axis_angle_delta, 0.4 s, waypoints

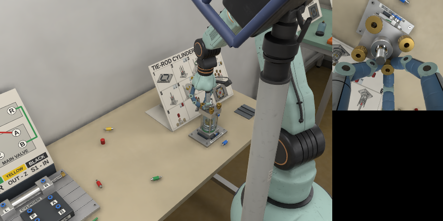R 430 -78 159, 0 0 -100, -16 99 0, 13, tips 0 -15 145, 13 6 145, -11 8 144. Base. Camera -307 653 916, 64 -47 -61, -60 -80 0

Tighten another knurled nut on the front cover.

position: 0.0 0.0 -0.2; rotation: 0.34 0.47 -0.81 0.2; gripper: 1.8; thumb: 0.0 -0.3 0.0; index: 0.3 0.1 0.0; middle: -0.4 0.1 0.0
base: 0.0 0.0 0.0
